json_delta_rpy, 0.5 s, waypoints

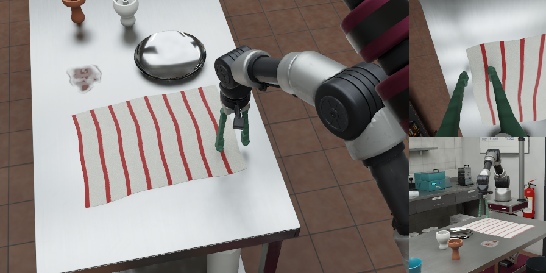R 598 254 936, 0 0 -100, -8 100 0, 50. Camera -240 503 2044, 61 -13 -78, -21 -98 0

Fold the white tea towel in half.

{"arm": {"position": {"x": -3.2, "y": 7.6, "z": -10.4}}}
